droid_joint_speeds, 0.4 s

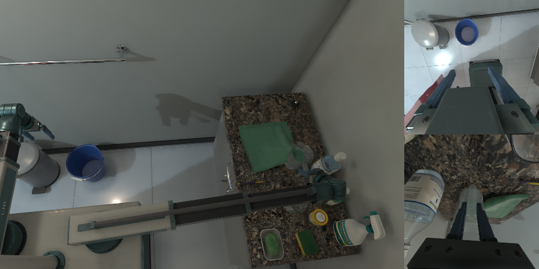R joints 87 238 232 35 -89 -88, 233 -1039 970, 58 1 -82, 0 100 1, 22. L joints 0 64 5 0 -90 0, 520 169 928, 0 0 -100, 0 -100 0, 80. Torso joints 677. Camera -75 -443 2075, 43 -12 -90, -11 -99 7

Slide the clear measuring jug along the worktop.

[0.00, 0.000, 0.002, 0.00, 0.00, 0.00, 1.00, 0.00, 0.000, 0.000, 0.00, 0.00, 0.00, 0.00, -0.018]
